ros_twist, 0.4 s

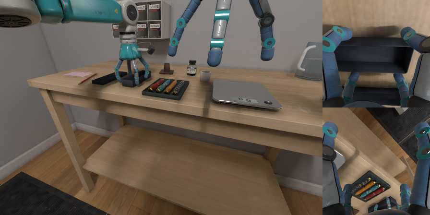R 418 29 153, 0 0 -100, 0 100 0, 126, tips 0 -73 123, 72 0 123, 0 72 123, -72 0 123. L 632 322 25, 5 -1 -100, -72 -70 -3, 91, tips 0 53 124, 52 0 124, 0 -52 124, -52 0 123. Head 20 28. Camera 163 31 175, 83 30 -47, 34 -94 0

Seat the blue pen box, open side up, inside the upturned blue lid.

right_twist: {linear: {x: 0.000, y: 0.000, z: 0.000}, angular: {x: 0.00, y: 0.00, z: 0.00}}
right_gripper: {position: 0.126}
right_thumb: {thumb_x: 0.000, thumb_y: 0.000, thumb_z: 0.000}
right_index: {index_x: 0.000, index_y: 0.000, index_z: 0.000}
right_middle: {middle_x: 0.000, middle_y: 0.000, middle_z: 0.000}
right_ring: {ring_x: 0.000, ring_y: 0.000, ring_z: 0.000}
left_twist: {linear: {x: 0.000, y: 0.001, z: 0.000}, angular: {x: 0.00, y: 0.00, z: 0.00}}
left_gripper: {position: 0.087}
left_thumb: {thumb_x: 0.000, thumb_y: -0.013, thumb_z: -0.002}
left_index: {index_x: -0.007, index_y: 0.000, index_z: -0.002}
left_middle: {middle_x: 0.000, middle_y: 0.007, middle_z: -0.002}
left_ring: {ring_x: 0.013, ring_y: 0.000, ring_z: 0.000}
head: {pan: 0.00, tilt: 0.00}
